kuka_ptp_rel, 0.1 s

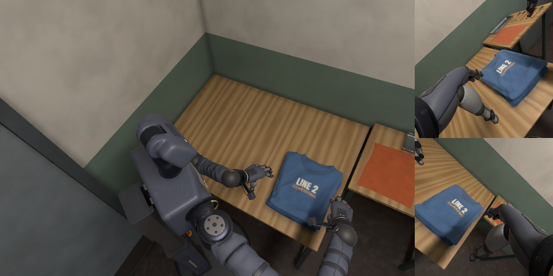R joints 84 81 -104 106 -76 31 156, 497 -338 1078, 5 11 -99, 78 61 11, 96, tips 15 -12 123, 21 105 125, 4 106 126, -13 107 122, -29 105 102. L joints 15 0 -67 123 -28 -107 61, 362 -64 1051, 15 -8 -99, -99 -8 -14, 96, tips 15 12 123, 21 -106 124, 3 -106 126, -13 -107 121, -28 -104 102. Torso joints 871. Base. Camera 52 -486 2243, 16 54 -83, 85 -50 -16

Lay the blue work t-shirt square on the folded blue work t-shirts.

END
